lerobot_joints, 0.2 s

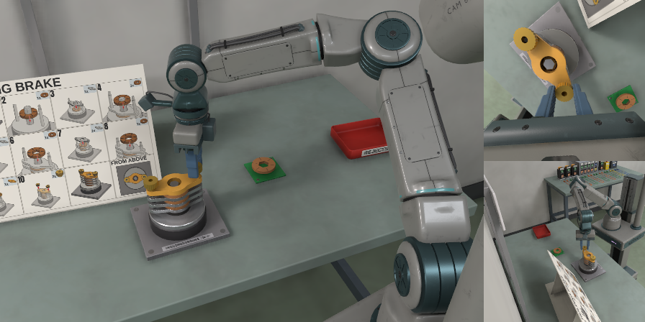R joints 29 51 81 97 -51 79 -170, 532 182 997, 0 0 -100, 78 -63 0, 28. Torso joints 481. Camera -237 526 1657, 68 -40 -61, -52 -86 -1
{"j1.pos": 28.5, "j2.pos": 50.8, "j3.pos": 81.1, "j4.pos": 97.1, "j5.pos": -51.5, "j6.pos": 78.7, "j7.pos": -169.7, "grip.pos": 25, "t1.pos": 480.9}

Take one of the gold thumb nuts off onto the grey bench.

{"j1.pos": 29.2, "j2.pos": 49.1, "j3.pos": 80.9, "j4.pos": 96.7, "j5.pos": -49.7, "j6.pos": 78.7, "j7.pos": -165.2, "grip.pos": 0, "t1.pos": 481.0}
